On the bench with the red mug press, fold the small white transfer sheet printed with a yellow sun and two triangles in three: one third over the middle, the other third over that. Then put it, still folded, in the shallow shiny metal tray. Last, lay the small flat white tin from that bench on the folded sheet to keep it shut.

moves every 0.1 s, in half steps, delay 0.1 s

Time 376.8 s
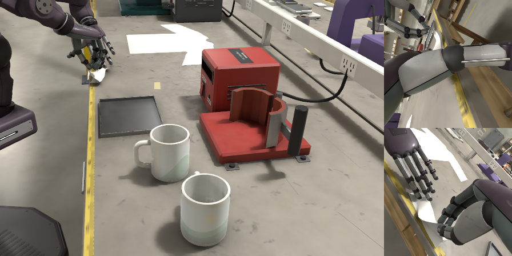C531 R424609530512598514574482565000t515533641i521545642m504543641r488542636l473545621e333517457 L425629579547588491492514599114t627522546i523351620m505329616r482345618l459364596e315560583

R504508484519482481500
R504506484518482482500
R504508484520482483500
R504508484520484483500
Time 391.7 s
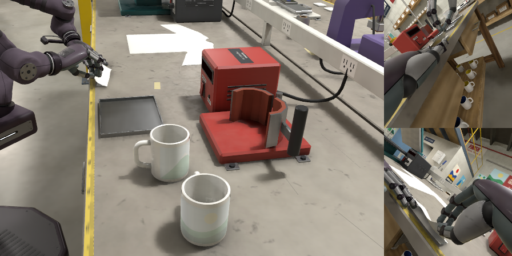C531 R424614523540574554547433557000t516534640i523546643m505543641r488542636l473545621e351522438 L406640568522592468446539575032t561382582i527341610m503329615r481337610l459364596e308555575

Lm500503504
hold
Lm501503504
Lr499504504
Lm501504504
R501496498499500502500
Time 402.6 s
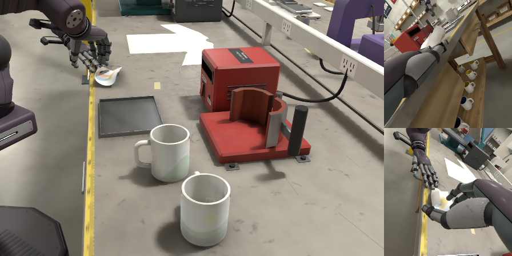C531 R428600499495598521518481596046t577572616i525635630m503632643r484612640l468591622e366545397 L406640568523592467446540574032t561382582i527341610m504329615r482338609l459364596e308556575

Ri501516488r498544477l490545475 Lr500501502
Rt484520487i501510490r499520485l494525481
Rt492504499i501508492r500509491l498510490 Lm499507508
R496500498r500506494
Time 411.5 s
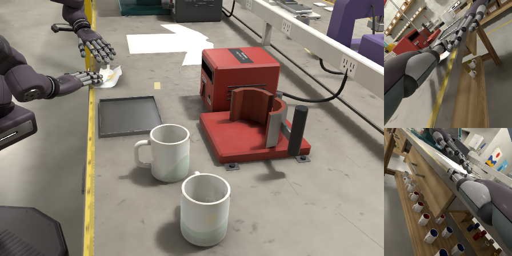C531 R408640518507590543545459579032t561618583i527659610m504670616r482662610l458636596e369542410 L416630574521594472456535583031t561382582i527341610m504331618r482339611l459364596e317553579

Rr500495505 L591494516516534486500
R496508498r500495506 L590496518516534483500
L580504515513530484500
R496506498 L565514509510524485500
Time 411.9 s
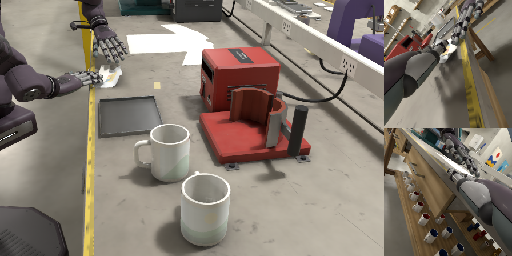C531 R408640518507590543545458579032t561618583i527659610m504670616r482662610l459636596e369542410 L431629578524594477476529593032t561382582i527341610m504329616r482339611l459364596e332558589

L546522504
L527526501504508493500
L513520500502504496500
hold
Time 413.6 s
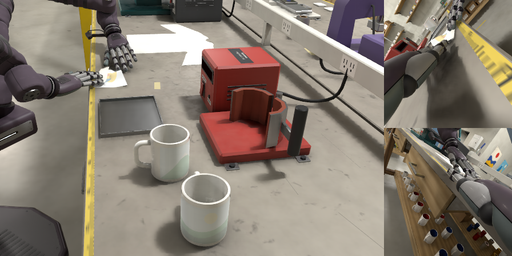C531 R408640518507590543545458579032t561618583i527659610m504671616r482661611l458636597e369542410 L439637578528593475486530595032t561382582i527340608m504329616r482339611l459364596e338565594

Rl501498502
Rm500499500l501497503
R495508497r498495505l501497502 Li501502503
R495508497l500500498
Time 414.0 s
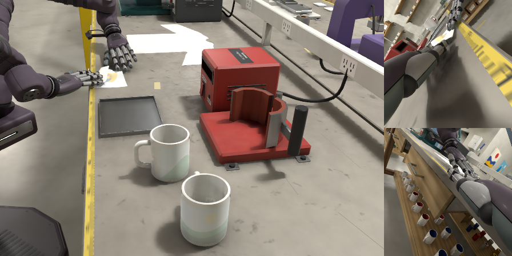C531 R408640518508590544545458579031t561618583i527659610m504669619r482660613l458634599e369541410 L439637578528593475486530595032t561382582i527340609m504329616r482339611l459364596e338565594

R495508497m500499500r498496504l501497501
R495506497m500499499r498496503l500502495 L499502497
Rm500500499r498496503l500502495
Rm500500498r498497503l500504494 L501500498i501502502
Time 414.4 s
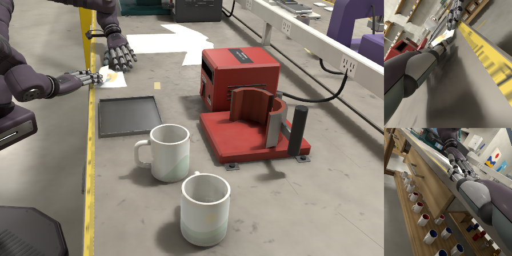C531 R408640518507590544545458579031t561618583i527659610m504669619r482660612l459635596e369542410 L439637578528593475486530595032t561382582i527340610m504329616r482339611l459364596e338565594

Rm500500497l500501500 L503500499
Rm500501496l500500501 L504500500i501502502
R496506498495500504500m500504491r499497504l500499502 L505500498
Rm500505492l500499502 L507500499
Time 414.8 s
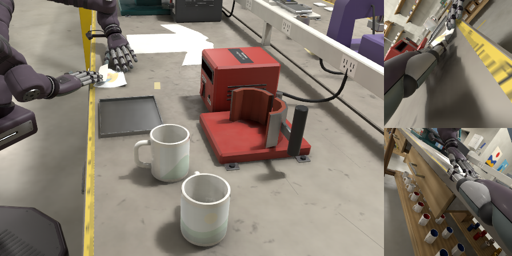C531 R407640518507590543545459579032t561618583i527659610m504671614r481662610l459637594e369542410 L440637578528593475487530595032t561382582i528341610m504329616r482339611l459364596e339566594

Rm500499502 L510500498
Rm500496507l500499502 L512502499
R498506499m500495508r500494506 L512502499
Rm500499502 L512500499i499502502
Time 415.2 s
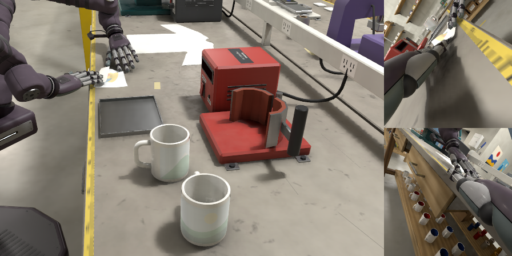C531 R407640518507590543545459579032t561618583i527659610m504670616r481662610l459637595e369541411 L442637578528593475487530595032t561382582i528340609m504329616r482339611l459364596e340566595

L513500500
Rm500501500r500494506l500499501 L513500500
L513502500i498503503
Rr500494507l500498502 L512500499
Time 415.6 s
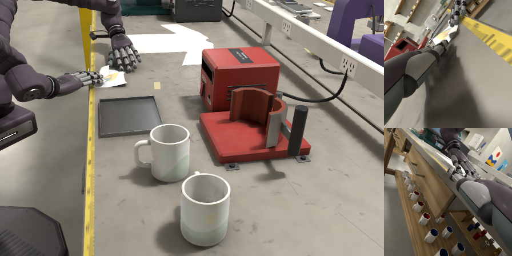C531 R407640518507590543545459579032t561618583i527659610m504672616r481662609l459637595e369541411 L444637579528593475487530595032t561382582i528340609m504329616r482339611l459364596e342567595

Rm500499501r501494507 L512500499
Rr501493508 L510500498
Li498503504
hold
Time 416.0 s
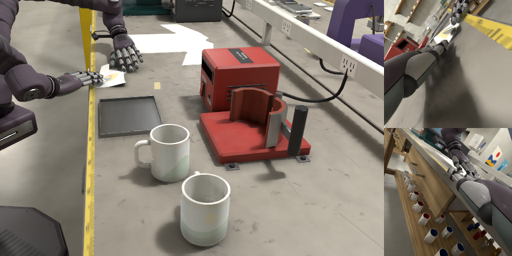C531 R408640518507590543545459579032t561618583i527659610m504671616r481662610l459636596e369541411 L445637579529592475487530595032t561382582i528340609m504329616r482339611l459364596e343567596

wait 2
Rr502493508l499498502 L501490498i498504504
L502480496
Rr502492508 L505466491503502499500
L507454483503506499500i499501502
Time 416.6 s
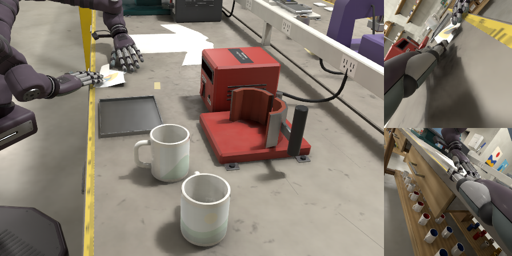C531 R408640518507590543545459579032t561618583i527659610m504671616r481662610l459636596e369541411 L446636579529593475487530595030t561382582i526343612m504329616r482339611l459364596e343566595

L511454470503514499500i501498498
L517460459502520501500i501497497
L522472449500526500500
Rr502493508 L525484443500528500500
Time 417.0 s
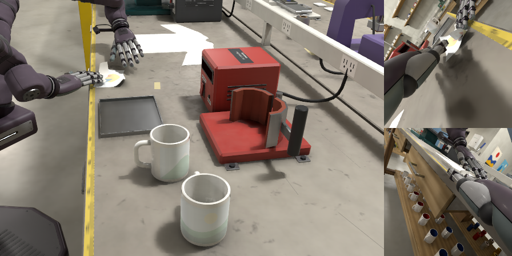C531 R408640518507590543545459579032t561618583i527659610m504671616r482661611l459636596e369541411 L447630574527593474494529596031t561382582i526341611m504329616r482339611l459364596e347564595

L522492446500526500500
L516496456500520500500
Rl499499502 L508498472500514500500
hold
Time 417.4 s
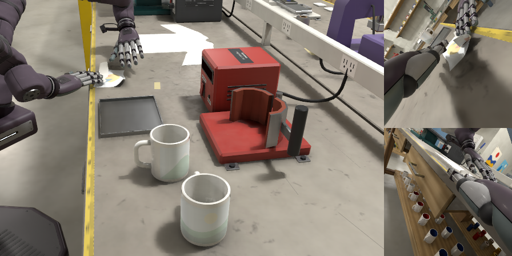C531 R408640518507590543545458579032t561618583i527659610m504671616r482661611l459636596e369541410 L451628566523593471506529596032t561382582i526341610m504329616r482339611l459364596e353565596

hold
Rr500492508
hold
Rl500499501
hold
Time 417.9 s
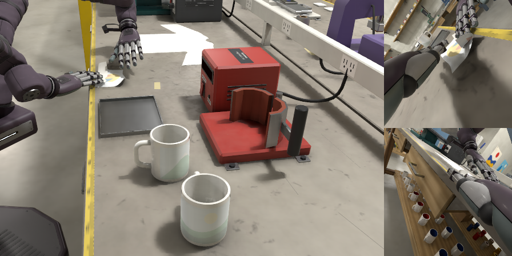C531 R408640518507590543545458579032t561618583i527659610m504671616r483661611l458636596e369541410 L451628565523593470508529595032t561382582i526341610m504329616r482339611l459364596e354565596

R495510497
Rl501499501
hold
Rr499492508
Rr499492509
Rl501498502
hold
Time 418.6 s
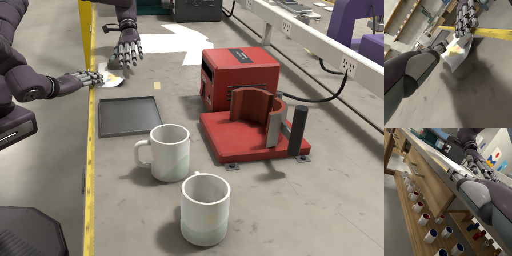C531 R408640518507590543545458579032t561618583i527659610m504671616r483662610l458637596e369542410 L451628565523593470508529595032t561382582i526341610m504329616r482339611l459364596e354565596

R496508498
Rr499491509
R496510498r498491509 L495500509500496500500
Rl500498502 L491500522500494500500
L484502539500488500500
R495512497 L479504552500484500500
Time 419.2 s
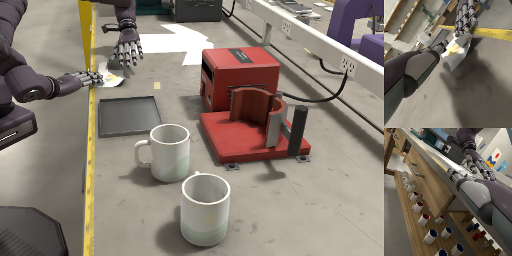C531 R408640518508590544545458579032t561618583i527659610m504671616r482662611l459636596e369542410 L450629567523593471506529596032t561382582i526341610m504329616r482339611l459364596e353565596

L471508559500480500500
L463514562500480500500
L454520557502480501500
L451526546503480504500
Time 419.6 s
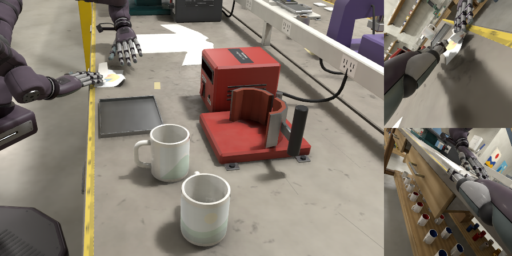C531 R408640518508590544544458579032t561618583i527659610m504671616r482662610l459636595e370542410 L445631577526593473496529596032t561382582i526341610m504329616r482339611l459364596e346566595

R495512497r498490509 L461532531504484505500
Rl500498503 L476534517
Rr497490510 L488528505
hold
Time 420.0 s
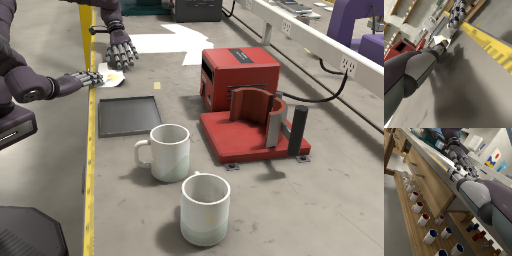C531 R408640518508590544544458579032t561618583i527659610m504671616r482662610l458637595e370542410 L441635582526594476489527596032t561382582i526341610m504329616r482339611l459364596e341565595

Rl500497503
R496512498m501499500
Li501501501
Rr498490511
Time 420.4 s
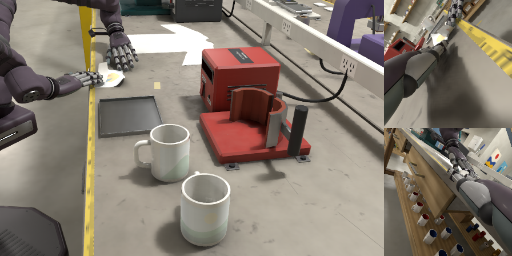C531 R408641518508590544544457579032t561618583i527659610m504671616r481662610l458637595e370542410 L440637582526594476489527596032t561382582i526340609m504329616r482339611l459364596e341566595

Rl501497504
Rm499500500 L500500500
Rr498489511 L500502500
Li501502502
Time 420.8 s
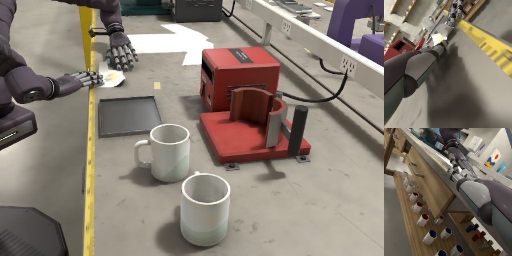C531 R408641518508589544544457579032t561618583i527659610m504670616r481662611l459637596e370542410 L441637582526594476489527596032t561382582i527340609m504329616r482339611l459364596e341566595

Rl500496504 L498502499
L498502499
Rr499489510
Rl500497503 L501502498i501503503
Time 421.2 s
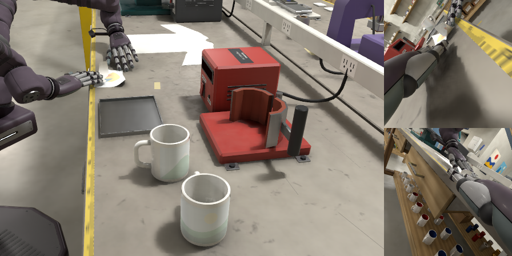C531 R408640518509589544544457579032t561618583i527659610m504670616r481661611l459636596e370542410 L440637582526594476489528595032t561382582i527339608m504329616r482339611l459364596e341566595

Li501503504
L505502498
L508502497i501504505
L511502497
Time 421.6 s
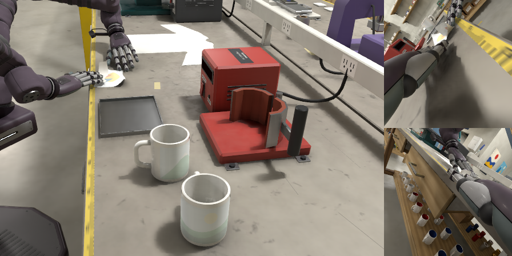C531 R408640518509590544544457579032t561618583i527659610m504670616r481661611l458636596e370542410 L441637582526593476489528595033t561382582i528339608m504329616r482339611l459364596e342567595

Rr499490511 L514502496
L514502496i500505505
L515502497i500505506
Rr499489511 L515502497
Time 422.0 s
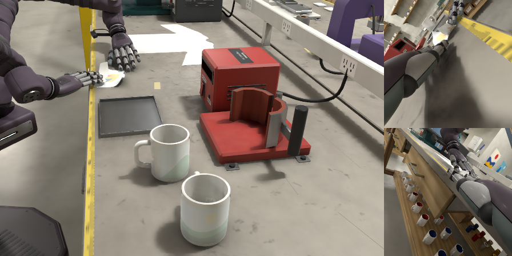C531 R408640518509589544544457579032t561618583i527659610m504670616r481662611l459636596e370542410 L443637581526593475489528595032t561382582i528339608m504329616r482339611l459364596e343567596

L515502497i499506506
L515502497i498506506
L517502498i497506507
Rr500489511 L518502496i496506507
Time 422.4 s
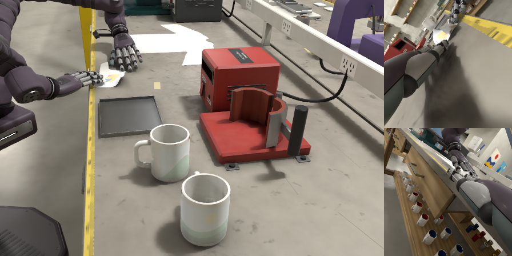C531 R408640518508589544544457579032t561618583i527659610m504670616r481662611l459636596e370542410 L445637581526593475490528595033t561382582i530339608m504329616r482339611l459364596e345568596

L518502496i496507508
L515502497i495508508
L514502498i495508508
Li495508508
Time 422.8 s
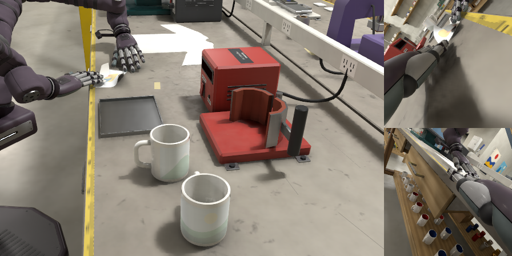C531 R408640518508590544544457579032t561618583i527659610m504670616r481662611l459636596e370542410 L447637580526593475490529595032t561382582i529340608m504329616r482339611l459364596e347568596

Rr501488511 Li495508509
hold
hold
L503492499i495508509
L503480499
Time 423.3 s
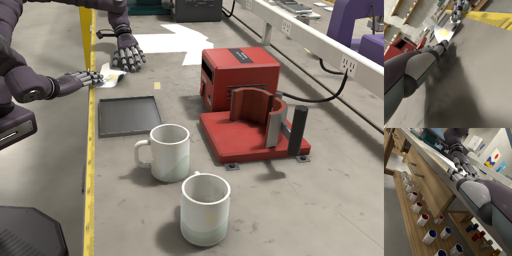C531 R408640518509590544544457579032t561618583i527659610m504670616r481661610l459636596e370542411 L448637580526593475490529595032t561382582i528340609m504329616r482339611l459364596e347569597

Rr502488512 L501462498i495508509
L500442496504498502500
L501422485504502505500i499505505
L505408473507506508500i503495495
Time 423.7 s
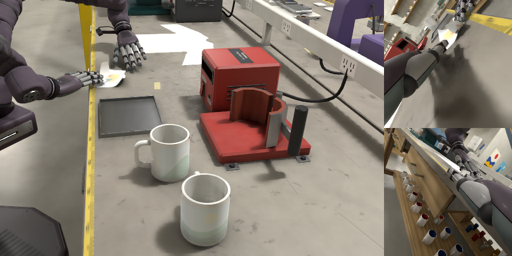C531 R408640518509590544544457579032t561618583i527659610m504670616r482661611l459636596e370542410 L448632580526594476489527596028t561382582i523348618m504329616r482339611l459364596e347564595

Rl499497503 L513404455510512512500i504493493
L520410436513518518500i503493493
Rl498497503 L526422421515524524500i502497496
Rr501489512 L528434413516526526500
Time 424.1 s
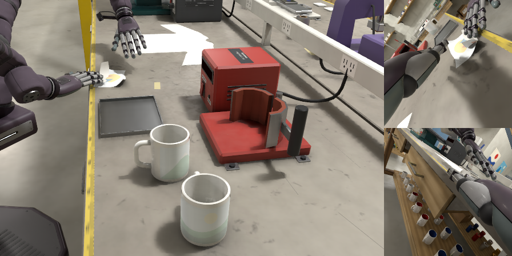C531 R408640518508590544544457579032t561618583i527659610m504670616r482661611l459636596e370542410 L450618574518596479494522597032t561382582i526341611m504329616r482339611l459364596e353554591

L529444409517528527500
L532454408517528527500
L533464407519530528500
L536472406519530528500
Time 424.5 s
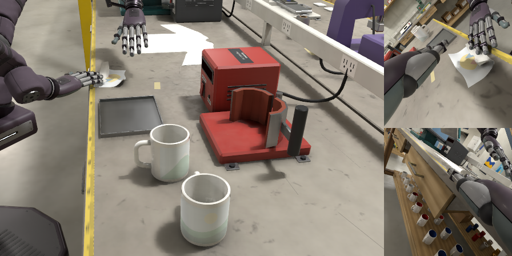C531 R408640518509589544544457579032t561618583i527659610m504670616r482662611l459636596e370542410 L454610560502599487506513599032t561382582i527341610m504329616r482339611l459364596e368547585

Rr502488512 L533478402519530528500
L531482403517528527500
L529488411517526524500
L524492424516522522500
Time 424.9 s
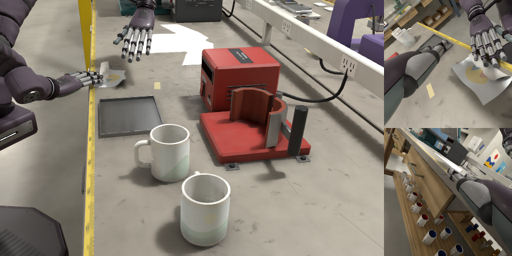C531 R408640518509589544544457579032t561618583i527659610m504670616r482661611l459636596e370542410 L458607548487599496518506598032t561382582i527341610m504329616r482339611l459364596e380545580

L521496439511518517500
L517498455510514512500
L511500470
hold
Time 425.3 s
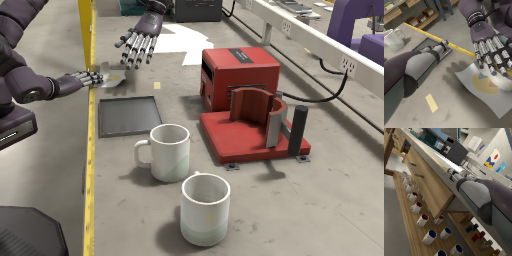C531 R408640518509589544544457579032t561618583i527659610m504670616r482661611l459636596e370542410 L462606537476597505529502596032t561382582i527341610m504329616r482339611l459364596e394546575

Rr501488511 L501500494502502501500
hold
Rl498498503
hold
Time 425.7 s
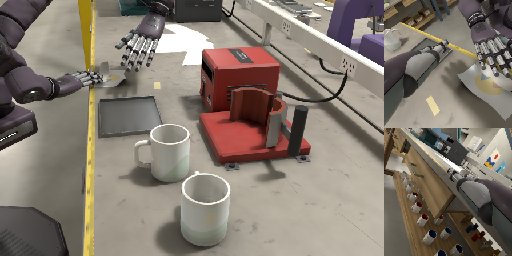C531 R408640518509589544544457579032t561618583i527659610m504670616r482661611l458636596e370542410 L462607536476597507530501595032t561382582i527341610m504329616r482339611l459364596e395547575

hold
Rr500488512l500497504
L496498500
Rr499488512l500497503 L495498502
Rl501498503
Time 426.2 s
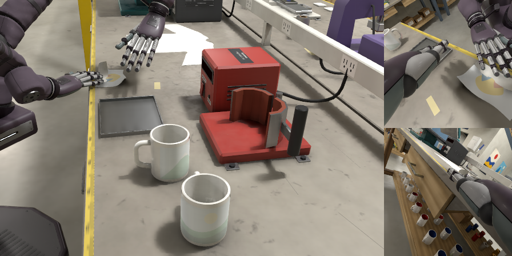C531 R408640518509589544544457579032t561618583i527659610m504670616r483661611l457636597e370542410 L462607536476597507530501595032t561382582i527341610m504329616r482339611l459364596e395547575

Rl501497503
hold
Rr498489510
R492512498r498490510l502497503
Rl502497502
Rr497491509l502498501 Lt504502502i499502503m500501501
Rl501501497 Lt522522513i498513513m500508508r500503503
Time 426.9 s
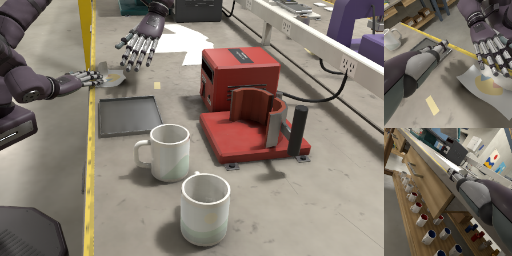C531 R408640518509589544544457579032t561618583i527659610m504670616r483660613l458635598e370542410 L462607536476597507530501595032t561382582i527341610m504329616r482339611l459364596e395547575

Rl502498500 Lt527557534i496525521m500524518r502515513l503504505
Rr497492508l501503494 Lt501592550i495536523m500548522r504529519l508512514
Rr497491509l501503494 Lt449610544m500548515r505537519l511519518
Rr497491509l500503494 Lt435585523i498523509m500530506r503528511l510520516
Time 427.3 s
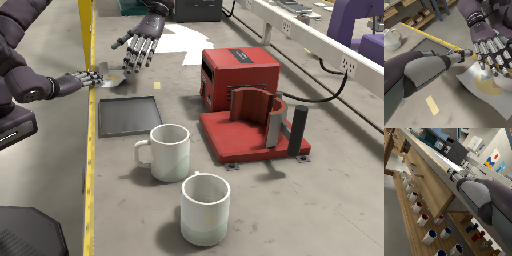C531 R408640518508589544544457579032t561618583i527659610m504670616r482661611l459636594e370542410 L462607536476597507530501595070t581455627i522373635m504368639r485362628l464371605e395547575

Rl500500501 Lt453547503i499513504m500512501r502518506
Rl500498504 Lt482519496m500506500r501511502l502505503
Rl500498505 Lt489508497i500503501
Rm501500501r498489511
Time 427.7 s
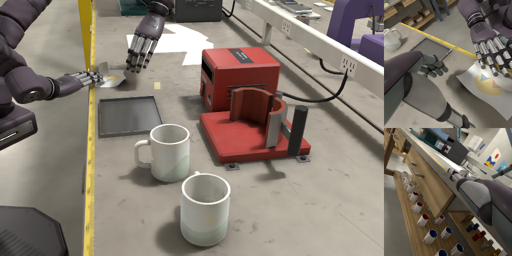C531 R408641518508590544545457579032t561618583i527659610m504670616r482662610l459638593e370542410 L462607536476597507530501595114t523520639i521389640m504389641r488386636l472389618e395547575

R495510497 Lr500501500
hold
R495512497
Rr498489511l499498501
hold
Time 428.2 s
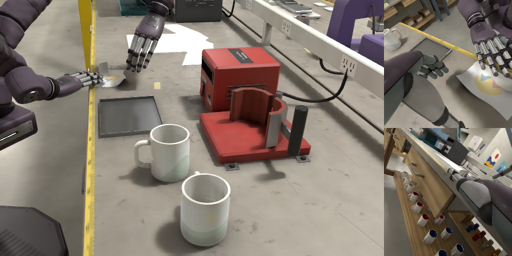C531 R408641518508590544544457579032t561618583i527659610m504671616r482662610l459637595e370542410 L462607536476597507530501595114t516524637i521391641m504391641r488389636l472389618e395547575

Rr498488512l499498502
hold
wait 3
Rl500498503
Rr498487512
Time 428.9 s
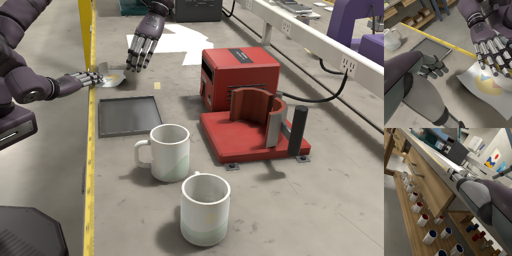C531 R408641518508589544544457579032t561618583i527659610m504671616r482662610l458637595e370542410 L462607536476597507530501595114t516524637i521391641m504391641r488389636l472389618e395547575

hold
Rr498487513l500497503
hold
hold
hold
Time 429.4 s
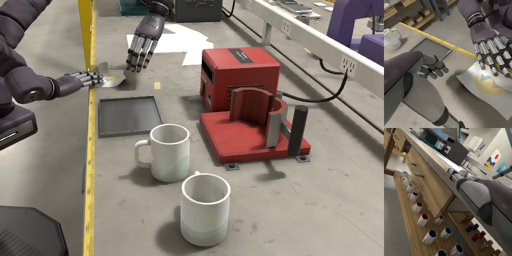C531 R408640518508589544544457579032t561618583i527659610m505671616r481661611l458636596e370542410 L462607536476597507530501595114t516524637i521391641m504391641r488389636l472389618e395547575

hold
hold
Rr499488512
hold
hold
hold
Rr499487512
hold
Rl501497503
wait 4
Rr499488512
Rl500498503
hold
